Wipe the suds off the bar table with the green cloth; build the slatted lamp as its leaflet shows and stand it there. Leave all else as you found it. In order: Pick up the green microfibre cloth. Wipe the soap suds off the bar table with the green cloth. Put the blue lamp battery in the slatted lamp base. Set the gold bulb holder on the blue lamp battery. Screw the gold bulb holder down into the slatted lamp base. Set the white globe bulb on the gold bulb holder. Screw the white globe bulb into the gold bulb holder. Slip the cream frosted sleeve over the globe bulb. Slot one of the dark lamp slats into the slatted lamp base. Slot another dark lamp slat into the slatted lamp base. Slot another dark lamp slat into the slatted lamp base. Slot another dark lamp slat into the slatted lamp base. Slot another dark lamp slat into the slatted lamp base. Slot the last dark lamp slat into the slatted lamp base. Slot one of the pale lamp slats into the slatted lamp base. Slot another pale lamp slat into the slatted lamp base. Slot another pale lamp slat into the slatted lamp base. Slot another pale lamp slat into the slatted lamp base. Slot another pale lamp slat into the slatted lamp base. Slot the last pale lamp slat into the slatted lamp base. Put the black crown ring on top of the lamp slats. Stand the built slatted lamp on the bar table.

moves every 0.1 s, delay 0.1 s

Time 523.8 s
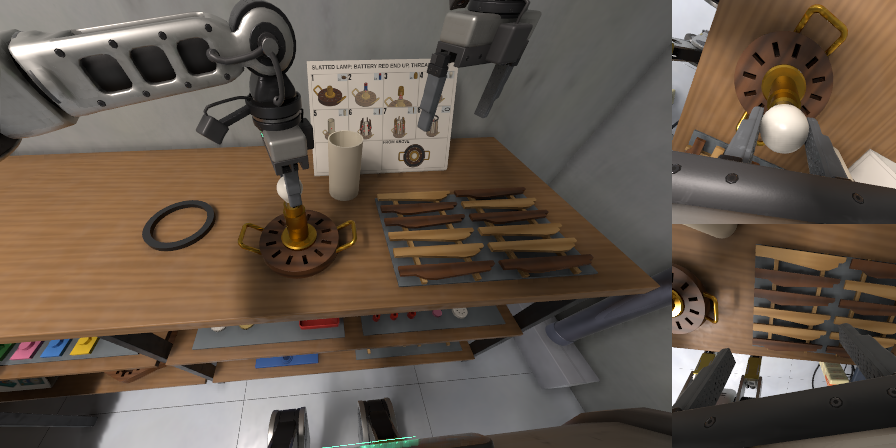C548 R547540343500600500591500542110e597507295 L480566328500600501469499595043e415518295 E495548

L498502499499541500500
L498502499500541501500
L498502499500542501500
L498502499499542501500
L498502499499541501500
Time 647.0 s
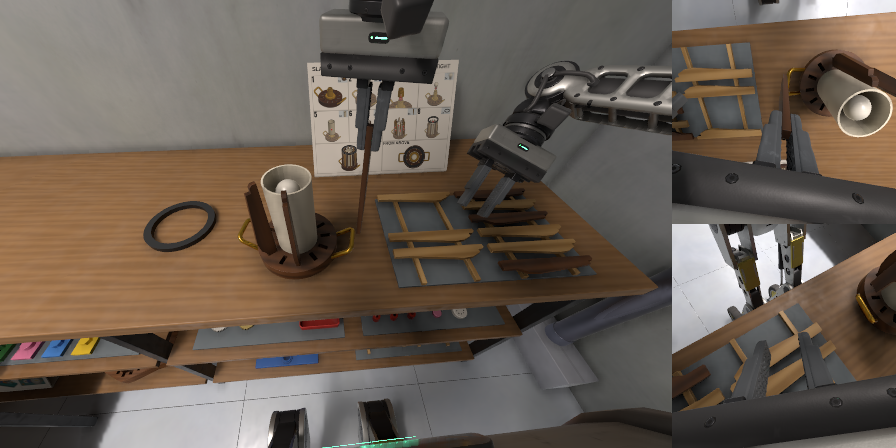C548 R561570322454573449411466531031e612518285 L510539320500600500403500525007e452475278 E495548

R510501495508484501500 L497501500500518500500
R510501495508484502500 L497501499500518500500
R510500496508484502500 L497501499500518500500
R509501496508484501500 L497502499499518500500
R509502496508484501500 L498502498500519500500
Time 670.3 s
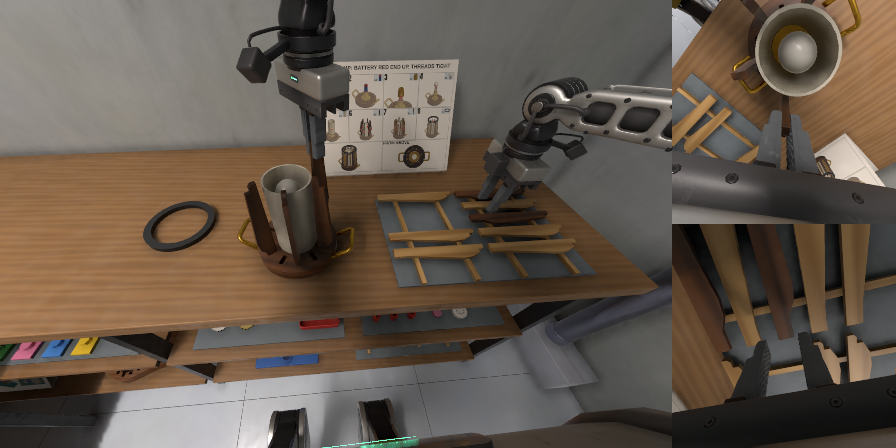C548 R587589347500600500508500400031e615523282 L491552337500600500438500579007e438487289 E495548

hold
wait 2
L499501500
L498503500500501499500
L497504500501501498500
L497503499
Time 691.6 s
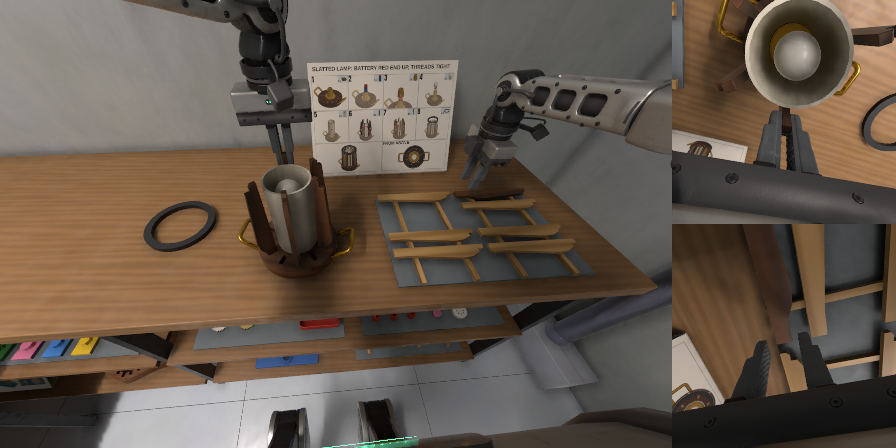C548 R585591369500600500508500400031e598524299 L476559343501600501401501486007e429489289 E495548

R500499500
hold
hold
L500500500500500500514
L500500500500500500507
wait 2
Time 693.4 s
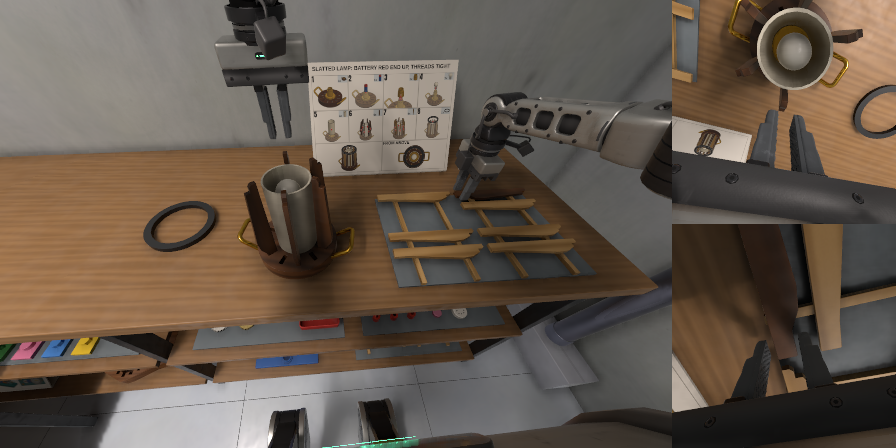C548 R584601370500600500508500400031e596529300 L476546343501600501401501486014e430485286 E495548

hold
hold
hold
R500500500500500501469
hold
hold
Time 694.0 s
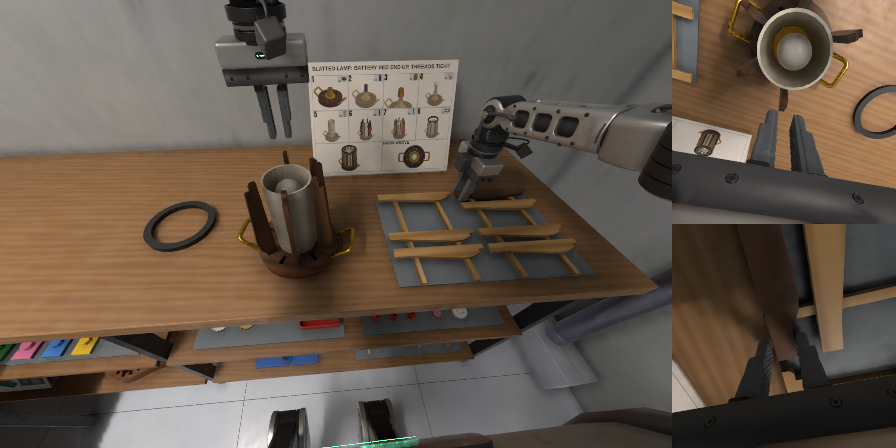C548 R584602370499600500508500400020e596530300 L476546343501600501401501486014e430485286 E495548

hold
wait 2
R501490500 L500493500500499498522
R500480499499501500500 L502487499500498495500
R496476496497505499500 L508485493500497491500
R491479491495509498500 L515486486501497489500
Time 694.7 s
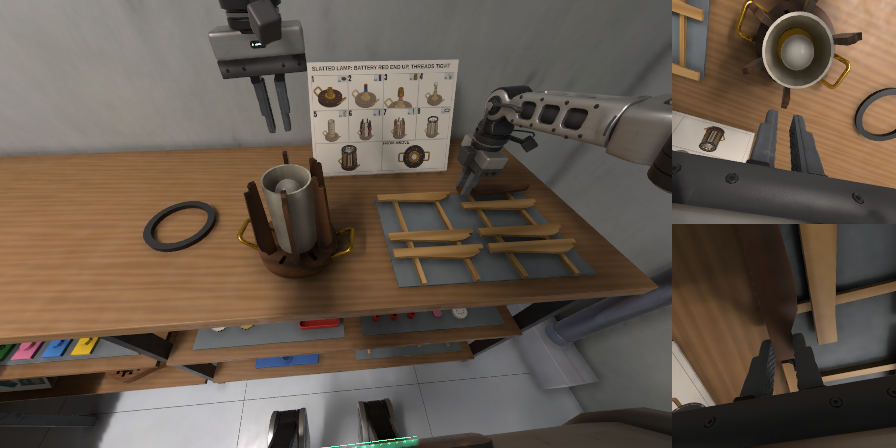C548 R584596369500600499506499400020e596528300 L476543342506600501401506484014e429485285 E495548

R488485487494513498500 L520489481502497488500
R486490483492516499500 L522491478502497488500
R486492482491517499500 L522492478502496488500
R486492483492517498500 L522491478503496487500e485492486
R485491484492517498500 L522492477503496487500
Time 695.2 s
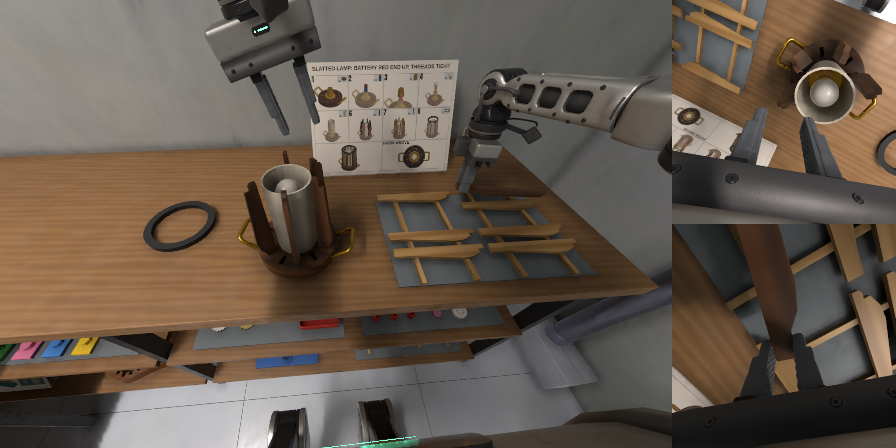C548 R577590361501599486479486403020e595524300 L488537331528596506407528478036e420482280 E495548

R485491484491517498500 L522491476503496488500
R485492484491517498500 L521491477503497488500
R485492484492517498500 L521492479503497488500
R485492484492517499500 L523495483503496488500
R485492484492516499500e499495500 L525498488503496488500
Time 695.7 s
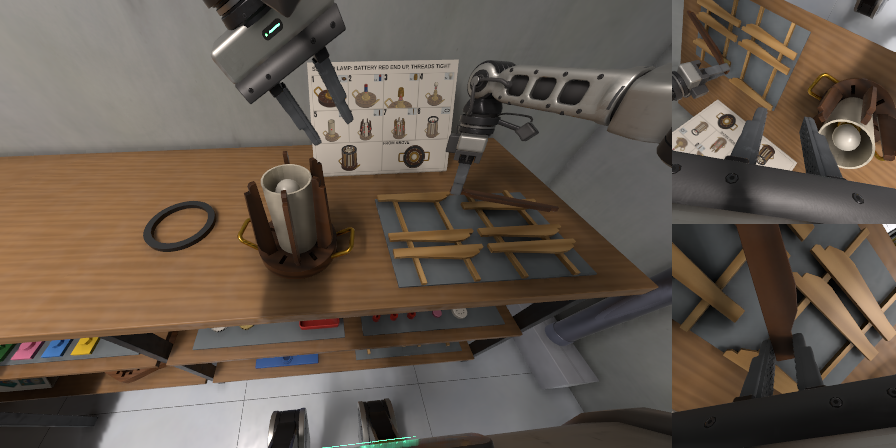C548 R568584352496595470446473420020e594522301 L501533319550585516419552474036e413478272 E495548

R485492484492517498500 L523501495503497490500
R484491483491517498500 L517503500502498493500
R483491483491517499500 L509502501
R484491484492517499500
R486493487492517498500 L500500500
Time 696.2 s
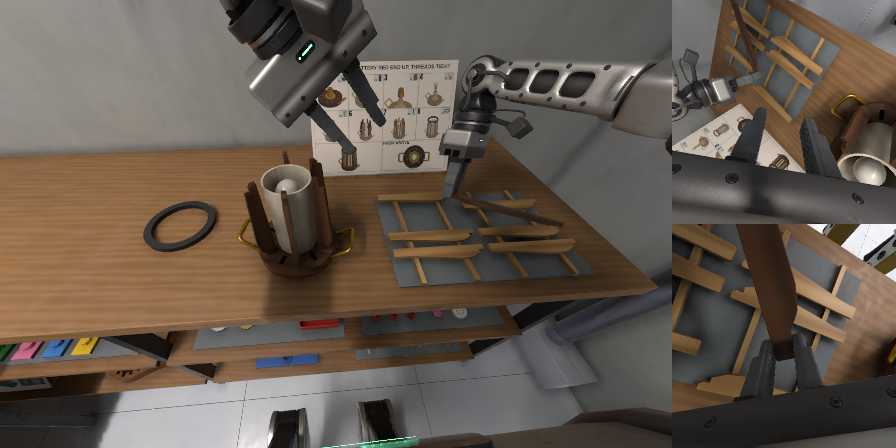C548 R560580343489590459425465444020e594520301 L509533318558579520426561473036e415477272 E495548

R488495490492517498500
R490497493491517499500
R493498494491517499500
R494499494492517498500
R494500494492517498500
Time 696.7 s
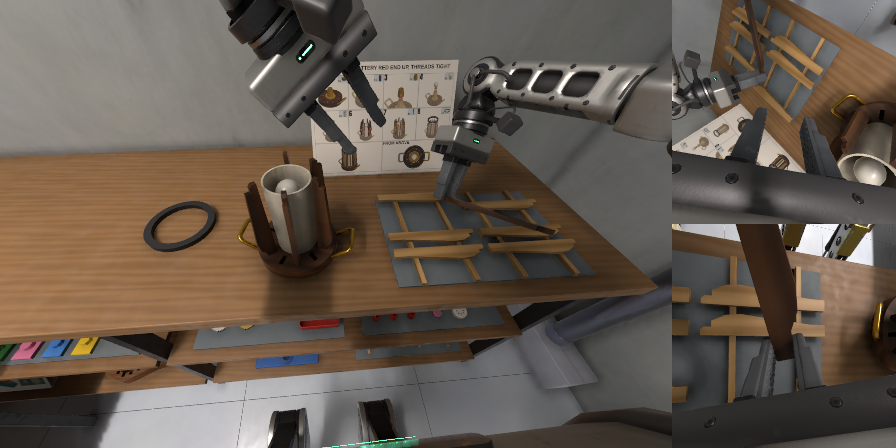C548 R555578339477584451411461476020e595521300 L509533318558579520426561474036e415478272 E495548

R493500494492516498500
R493499495492517499500
R493498494492517499500e506499496
R493498494492517499500
R493497495492517498500
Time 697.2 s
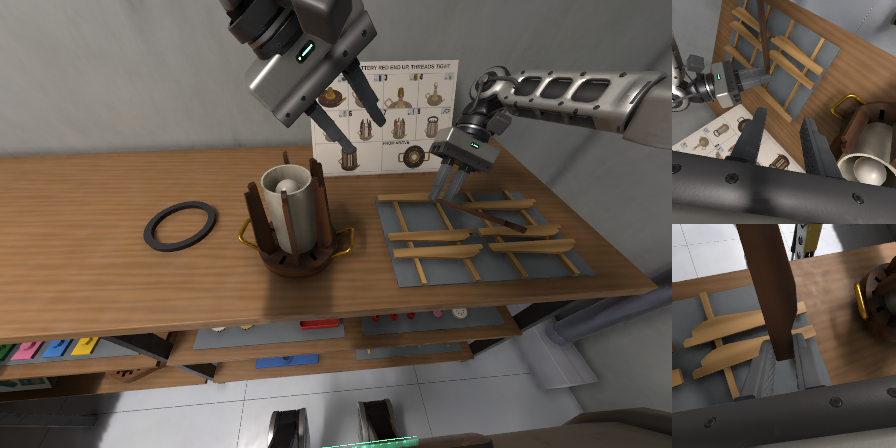C548 R551578335462576448408464515020e598522298 L509533318558579520426561474036e414478272 E495548

R493498495491517498500
R493498495491517499500
R493499496492517499500
R493499496492516498500
R493499496492516498500
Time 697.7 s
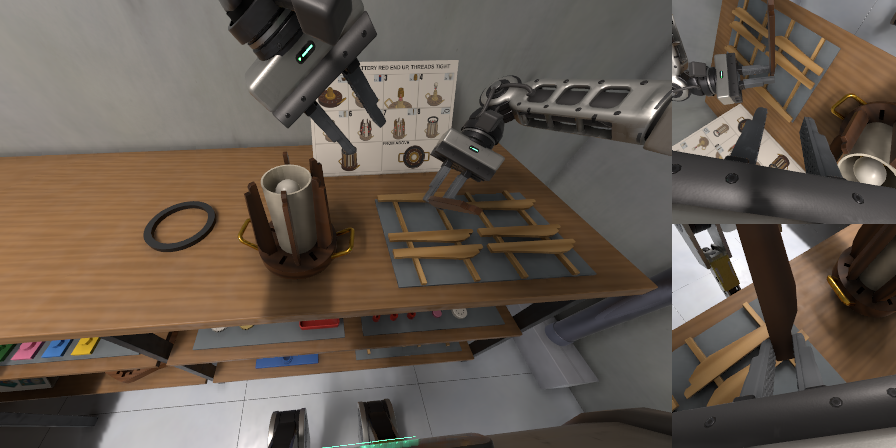C548 R547577332448570451417473549020e603523295 L509533318558579520425561474036e414478272 E495548

R492499496492517499500
R493499496492517499500
R493498496492517498500
R493498496492517498500
R493499496492517498500e510496489
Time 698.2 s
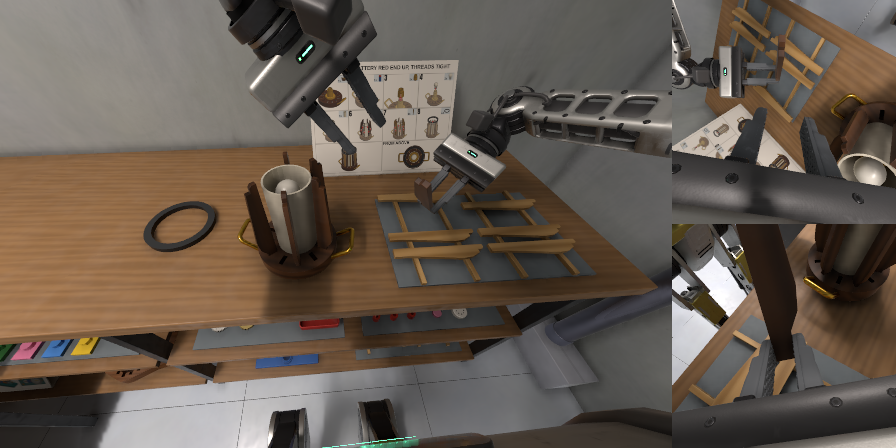C548 R543576330436565460437485576020e609523290 L509533318558579520426561474036e415478272 E495548

R494499497492517499500
R494499497492517499500
R495500497492516498500
R495499497494513499500
R496499498496509499500
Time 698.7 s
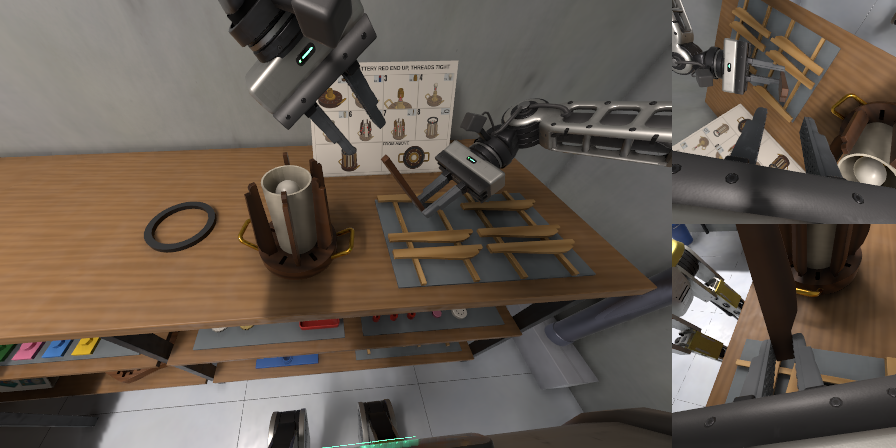C548 R540576329428562471460498592020e613522285 L509534318558579520425561474036e415478272 E495548

R498500499497505500500
R500500500
R500500500500500500500
hold
L501501500
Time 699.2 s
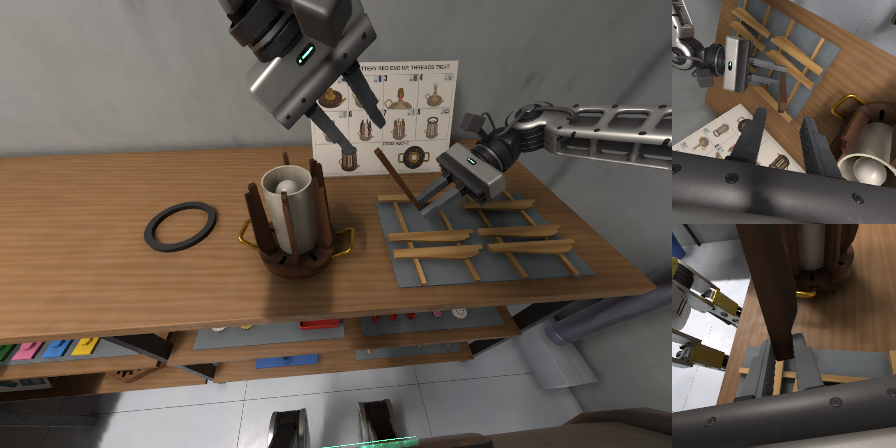C548 R539576328426562473466501594020e614522283 L509534318558579520425561474036e415478272 E495548

L503503502
L505507503
L508511505
L511514505
L512516505
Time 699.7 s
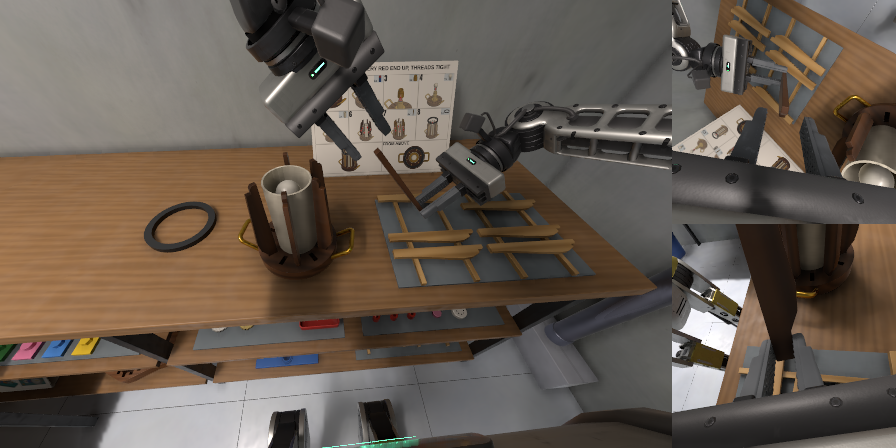C548 R539576328426562473466501594020e614522283 L511537319558579520425561474036e417478274 E495548

L512515504
L510512503
L507508502
L503504502
hold
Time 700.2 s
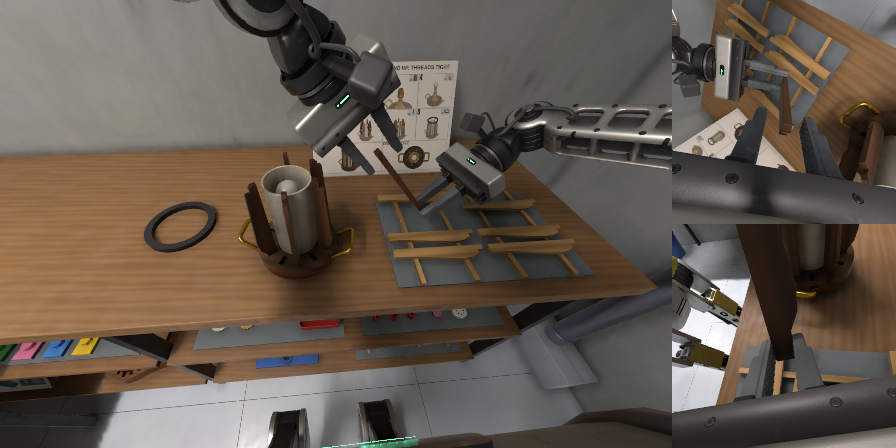C548 R539576328426562473466501594020e614522283 L517544321558579520425561473036e423479279 E495548

L500500500
hold
L500500500500500500464
hold
hold
hold
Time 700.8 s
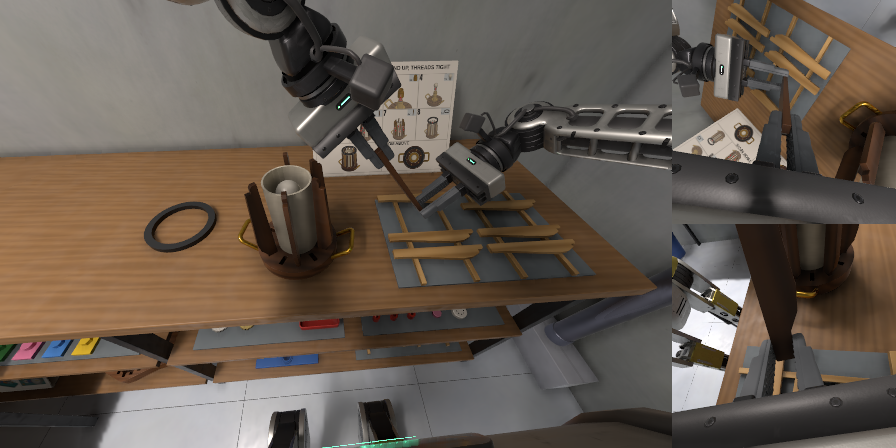C548 R539576328426562473466501594020e614522283 L517544321558579520425561473007e423479279 E495548

hold
hold
R500500500500500500514
R500500500500500500511
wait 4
R506496502
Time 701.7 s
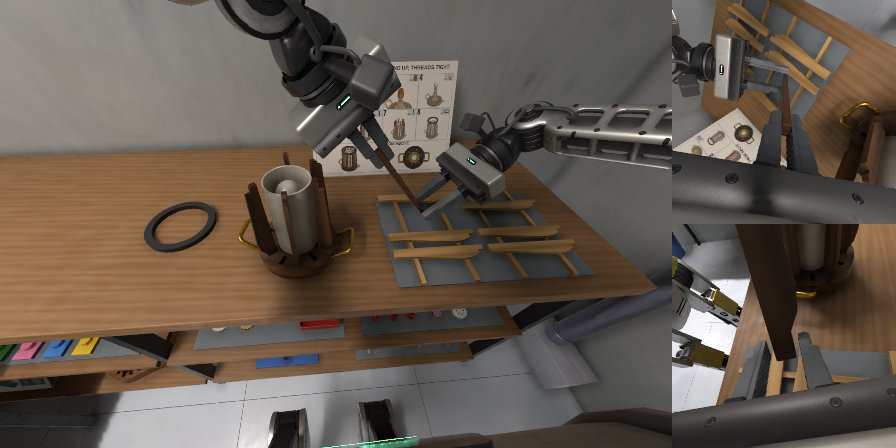C548 R539576328426562473466501594031e614522283 L517544321558579520425561473007e423479279 E495548

R512491505 L500499500500499501500
R517486507 L499498504497497507500
R517485506500499500500 L497497508494496513500
R511490502503493501500 L497497508493495516500
R502497497506487501500 L497497508493495516500
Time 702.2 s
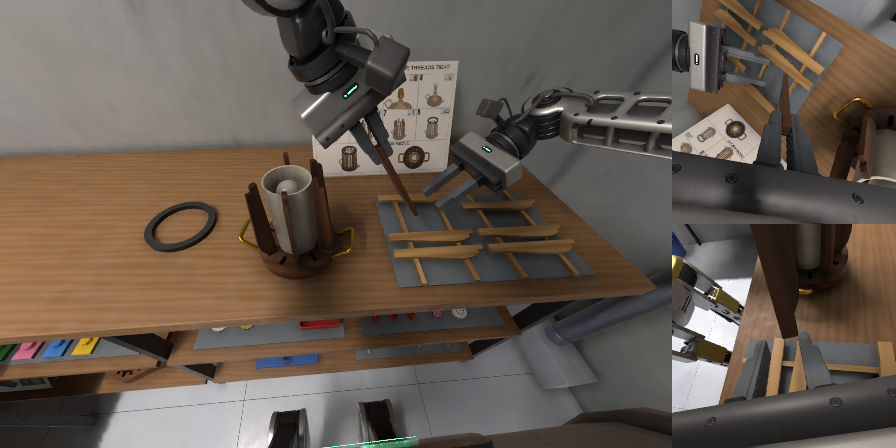C548 R546570331427562472465500594031e615521282 L516543323546587518420549467007e431477279 E495548

R497500495508484501500 L497496509493494516500
R496501495508484502500 L496495509493494515500
R497500495508484502500 L496495508493495515500
R497500495508483502500 L497495508493495516500
R497500495508483501500e491495509 L497495508493495516500
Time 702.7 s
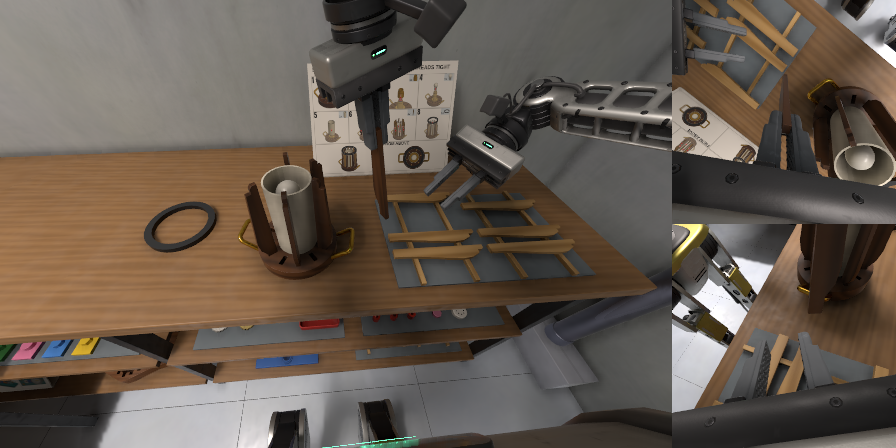C548 R545570328434565461439485578031e611521287 L514541328517598508414519453007e449478281 E495548

R497500495508484501500 L497495508493494514500
R497500495508484502500 L495497512496493509500
R497500495507484502500 L494500518499493503500
R497501496507484501500 L489502525500493500500e503516513
R497501497508483501500 L485502530500493500500
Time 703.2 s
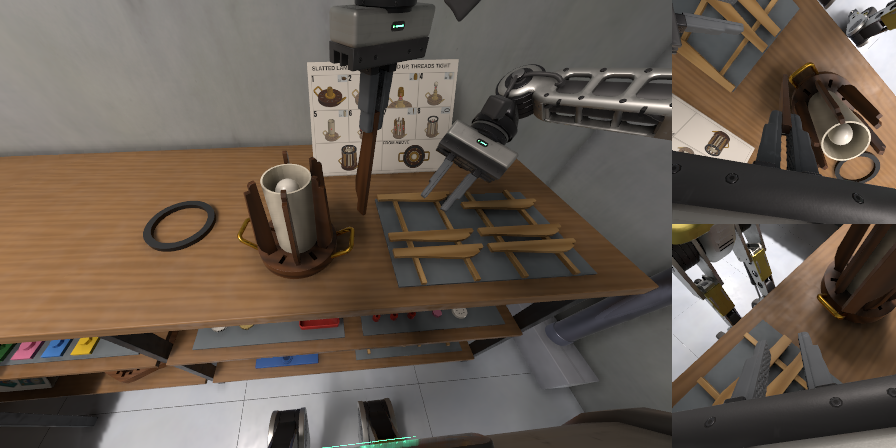C548 R543569326445569453421474556031e608519290 L512538334500600500418500443007e459483284 E495548

R497501497508483502500 L481502531500492500500
R498500496508484502500 L479503528501492500500
R498500496508484502500 L475503525501492500500e492515512
R498500496508484501500 L470502522500493500500
R497501497507484501500 L468502520500493500500
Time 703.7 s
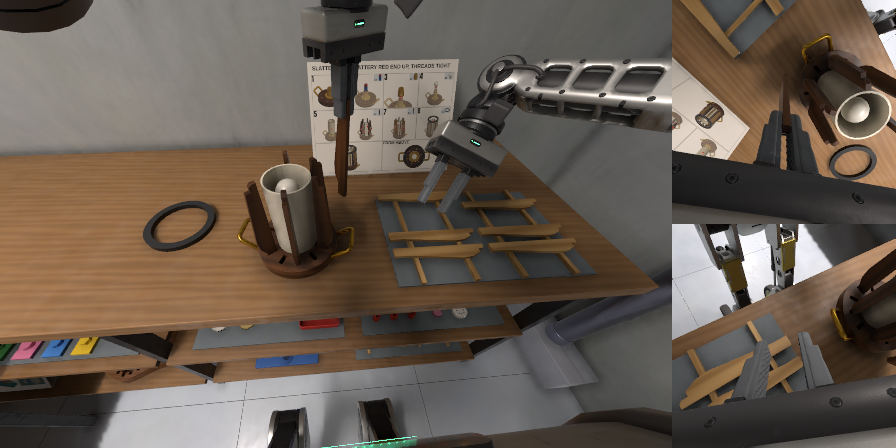C548 R542570324459575448409465521031e604518293 L499540350500600500428500431007e457494292 E495548

R497501497507484502500 L467502517500492500500
R498503497508484502500 L467501513500492500500
R498504498508484502500 L466501509500492500500
R498504498508483501500 L465502504500492501500
R498504498508484501500 L464503501500493501500
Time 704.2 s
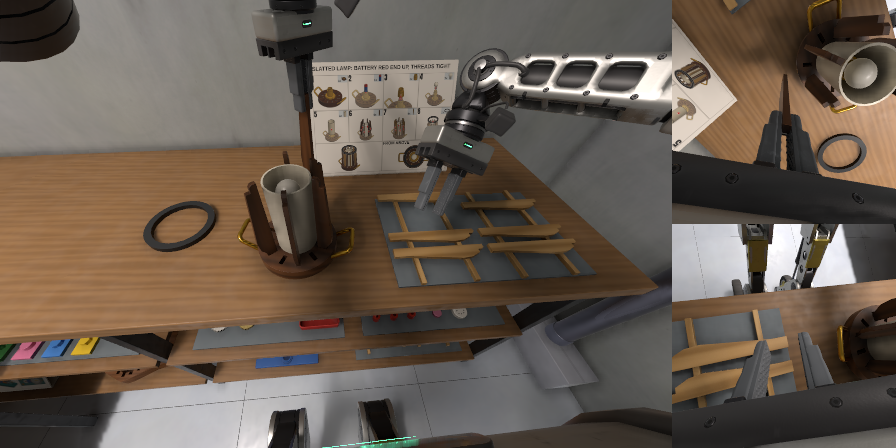C548 R541571322471581449408461490031e602517295 L483541357500600500437500422007e450495293 E495548

R498504498508484502500 L465503495500493500500
R499504499508484502500e496495502 L466502489500493500500
R499504499508484502500 L468502485500492500500
R498504498508484501500 L470502482500492500500
R498504498507484501500 L473502478500492500500e463491484
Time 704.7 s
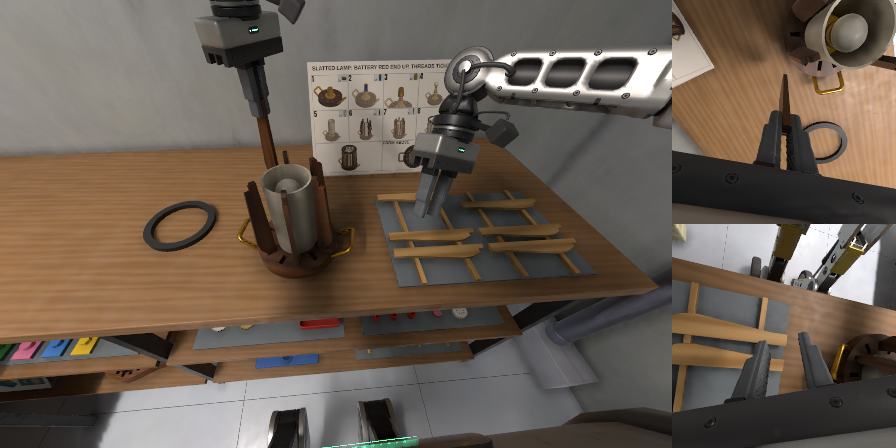C548 R540573321484588455418463457031e600516296 L464542353500600500449500414007e431489289 E495548

R498504499507484502500 L476501475500493500500
R498504499508483502500 L481502473500493500500
R499504499508483502500 L489503472499493500500
R498504499508484502500 L507506477499495500500
R498504499508484502500 L522510484
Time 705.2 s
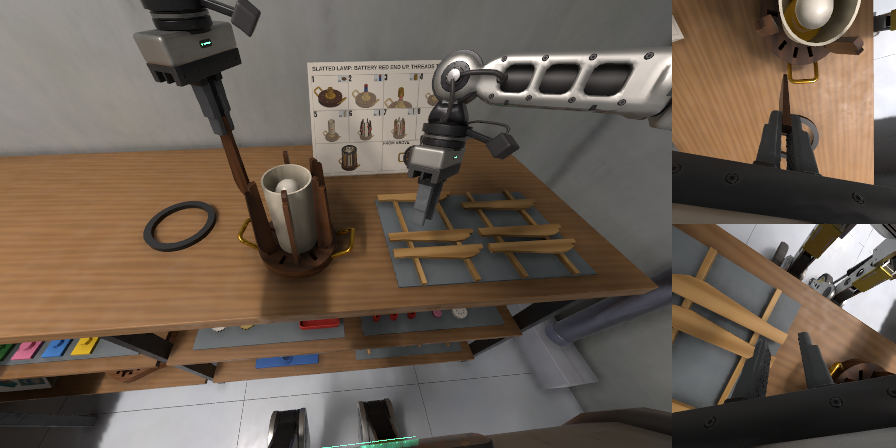C548 R539576321495594466439470426031e599515297 L453544338500600500463500407007e414484278 E495548

R498505500508484501500 L527513488
R498504500508484501500 L523513491
R497504499508484502500 L515512494
R497504499508484502500 L509510497
R496504499507484502500 L504506498
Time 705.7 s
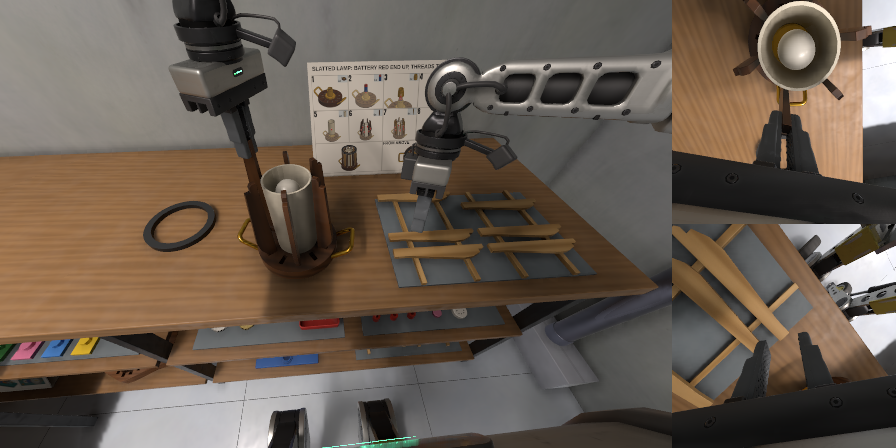C548 R538578320500598478463480409031e600515296 L464550333499600500463500407007e417483280 E495548

R496504500507484502500
R497504500508484501500 L500500500
R497503500508484501500e502497498
R496503500508484502500
R497506500507485502500
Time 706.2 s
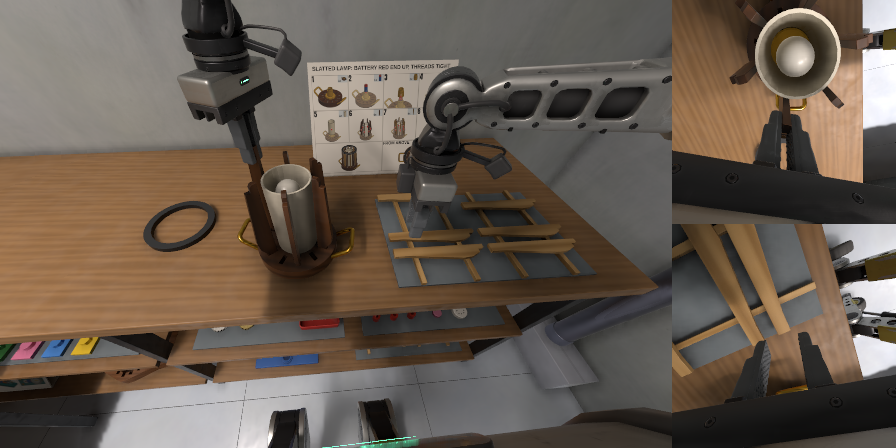C548 R536580320501600494496494400031e601515295 L465552333500600500463500407007e418484280 E495548

R499515499504491501500
R501524499
R501524499500499500500
R500517500
R500508500
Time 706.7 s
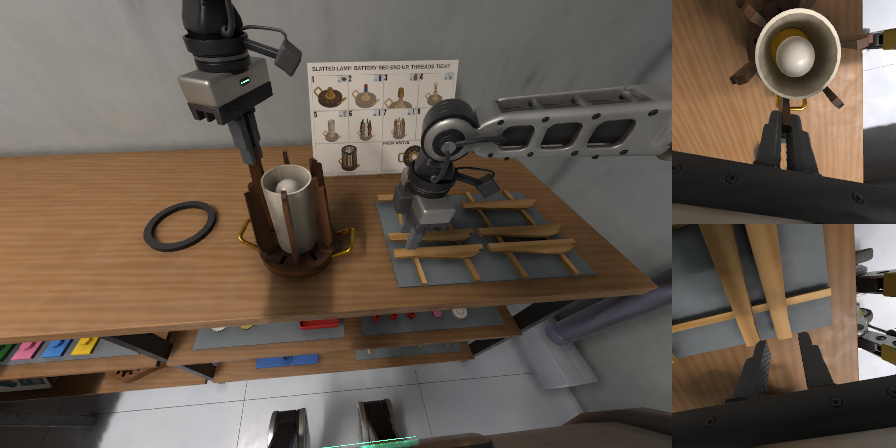C548 R535589320500600500508500400031e601519296 L465552333500600500463500407007e418484280 E495548

hold
hold
L499501501
L497502501501501500500
L497503501
L497502500
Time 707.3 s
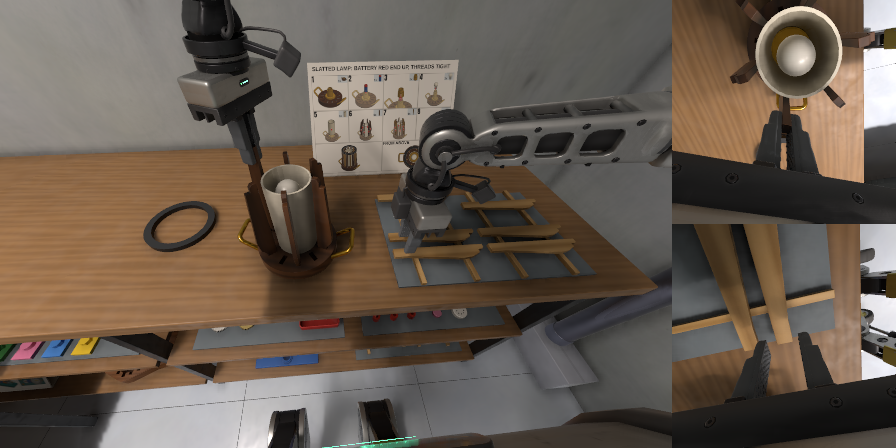C548 R535591320500600500508500400031e601520296 L464552333500600500463500407007e417484280 E495548

L498502500
hold
hold
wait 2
L501501500
L501502500
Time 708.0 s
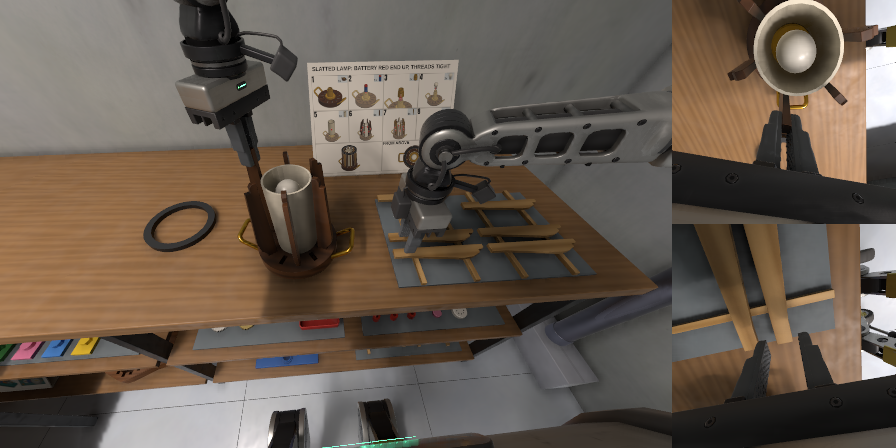C548 R535591320500600500508500400031e601520296 L464553333500600501462501407007e417484280 E495548

L500503500
L500504500
L500504500
L500505500
L500505500
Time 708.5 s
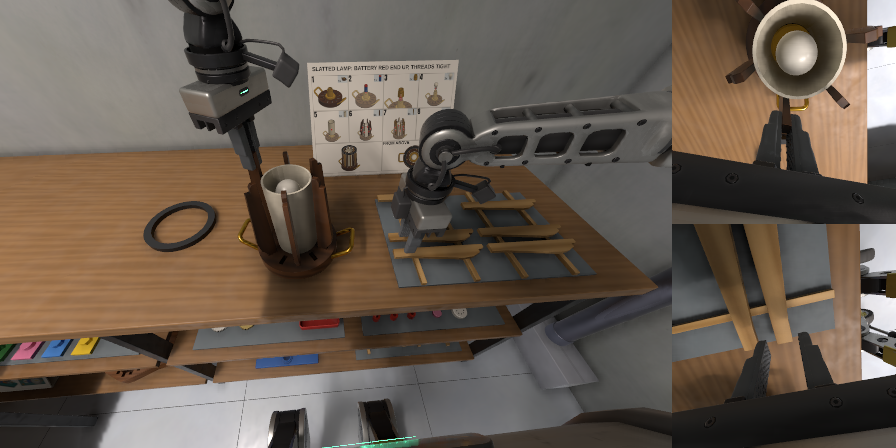C548 R535591320500600500508500400031e601520296 L464555333500600501462501407007e417485281 E495548

L500505500
L500505500
L500505500
L500505500
L500505500
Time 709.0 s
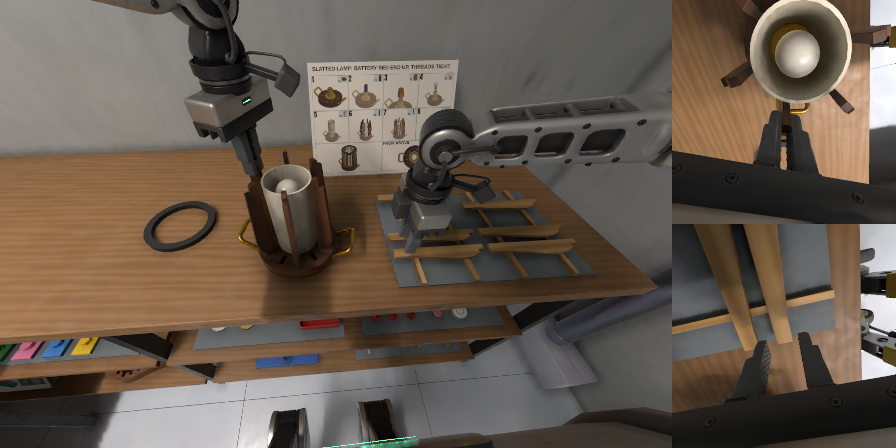C548 R535591320500600500508500400031e601520296 L464558333500600501462501407007e417486281 E495548

L499504500
L499504500
L500504500
L500504501
L500505500
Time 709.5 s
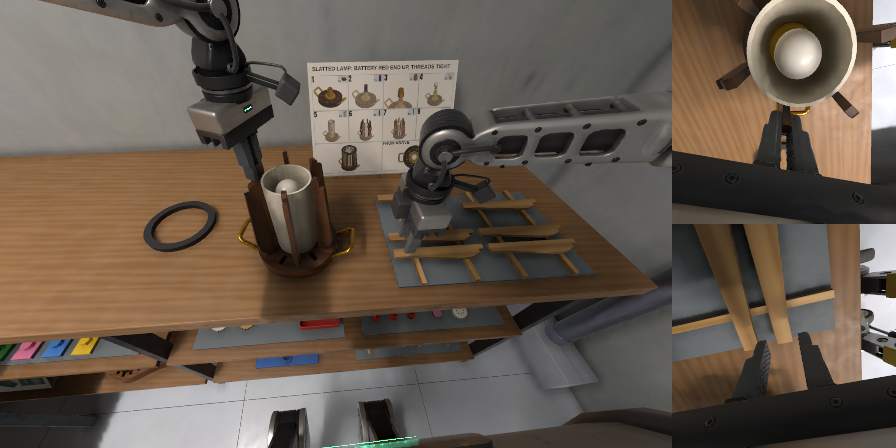C548 R535591320500600500508500400031e601520296 L464560333500600501462501407007e416487282 E495548

L500506500
L500500500
hold
hold
hold
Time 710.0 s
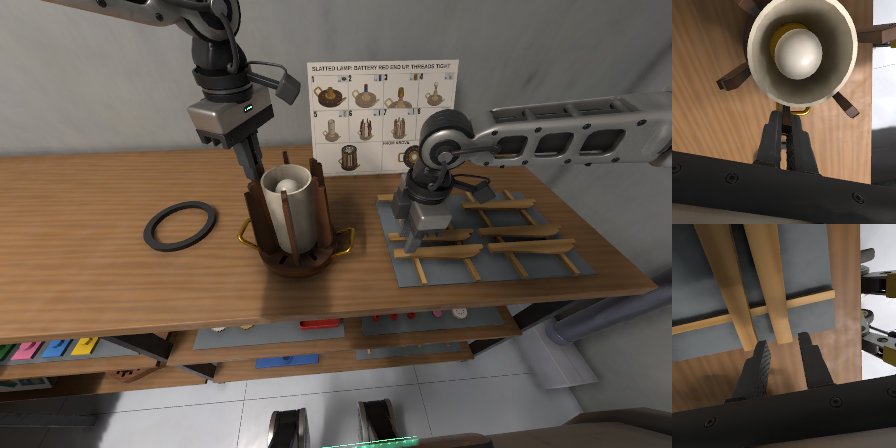C548 R535591320500600500508500400031e601520296 L464560333500600501462501407007e416487282 E495548

hold
hold
L500500500500500500515
L500500500500500500507
hold
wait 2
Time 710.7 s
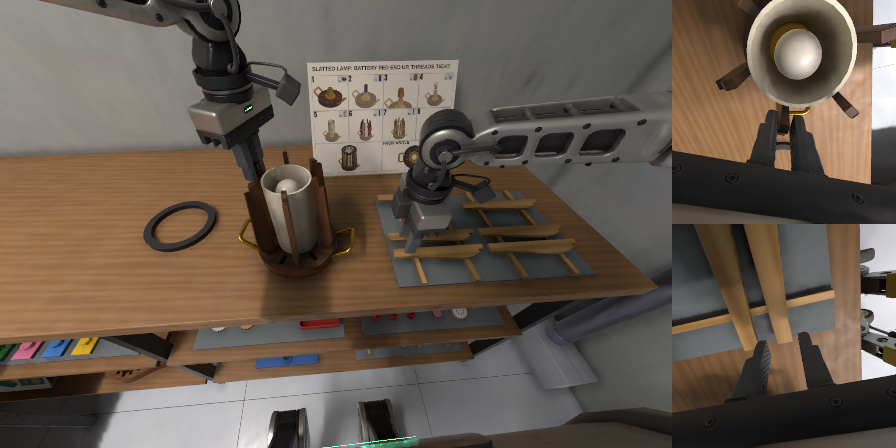C548 R535591320500600500508500400031e601520296 L464560333500600501462501407014e416487282 E495548

hold
R500503500 L500495501
R499508501 L499489501
R498513502 L500482500
R498515502 L500477499
R498517501 L500475499
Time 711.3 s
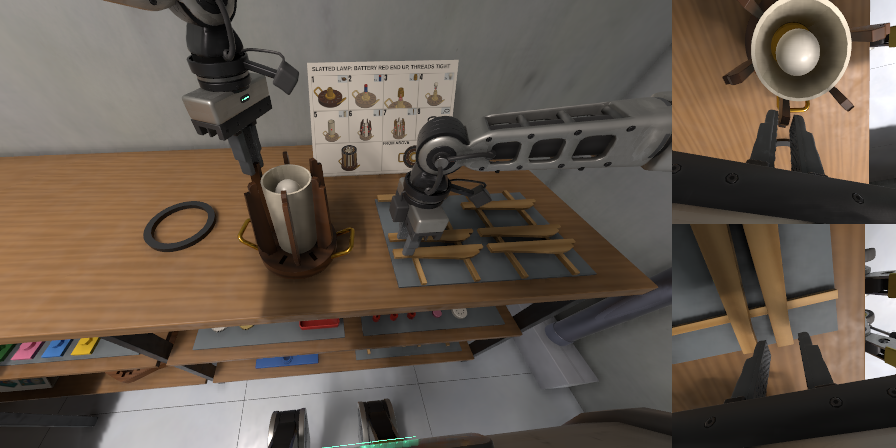C548 R535595321500600500508500400031e600523297 L464554333500600501462501407014e416484280 E495548

R499517500 L499476499
R500514500 L499486500
R500509500 L500496500
R500505500 L500500500
hold
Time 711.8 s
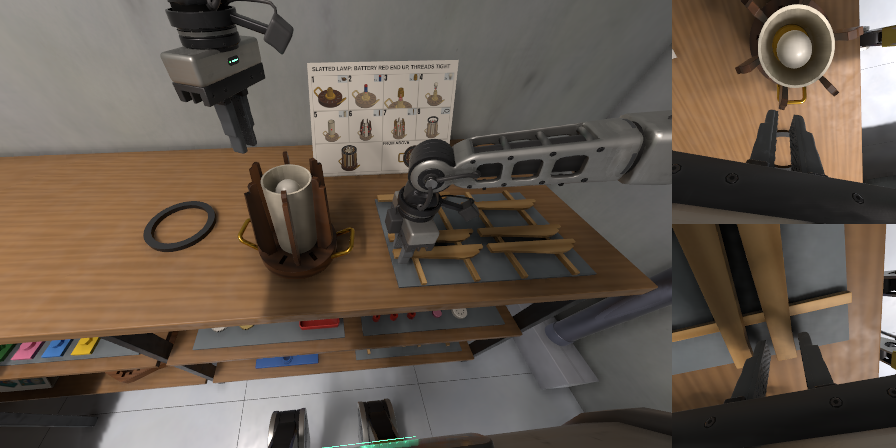C548 R535602321500600500508500400031e599526298 L463546333500600501462501407014e417483278 E495548

hold
hold
R500500500500500500469
hold
hold
